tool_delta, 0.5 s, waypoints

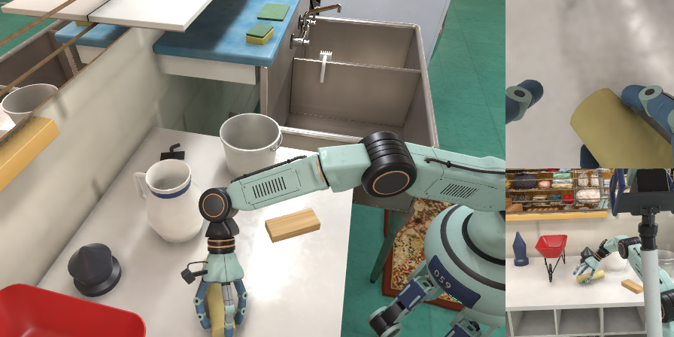R -71 786 348, 3 70 -72, -27 69 67, 70, tips 0 -51 147, 34 20 150, -34 20 150. Camera 832, -1 69 72, 100 1 0

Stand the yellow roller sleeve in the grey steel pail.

R500483477500500500482t500500500i494497500m504498500
